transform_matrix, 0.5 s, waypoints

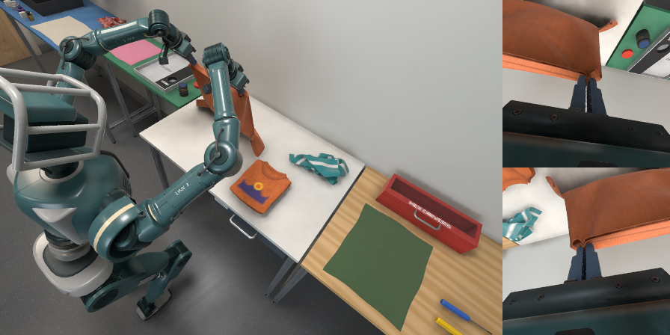R 610 -111 1129, 57 0 -82, 1 100 1, 3. L 610 141 1130, 56 0 -83, 0 100 1, 5. Base. Camera 6 -595 1690, 51 33 -80, 64 -77 9
right matrix: -0.823 0.008 0.568 0.610 0.011 1.000 0.001 -0.111 -0.568 0.007 -0.823 1.129; gripper: 0.003
left matrix: -0.827 0.004 0.563 0.610 0.006 1.000 0.002 0.141 -0.563 0.005 -0.827 1.130; gripper: 0.005
base: 0.000 0.000 0.000

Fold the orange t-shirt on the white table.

right matrix: -0.763 0.007 0.647 0.583 0.008 1.000 -0.002 -0.101 -0.647 0.004 -0.763 1.196; gripper: 0.000
left matrix: -0.764 0.007 0.646 0.583 0.009 1.000 0.000 0.151 -0.646 0.006 -0.764 1.196; gripper: 0.007
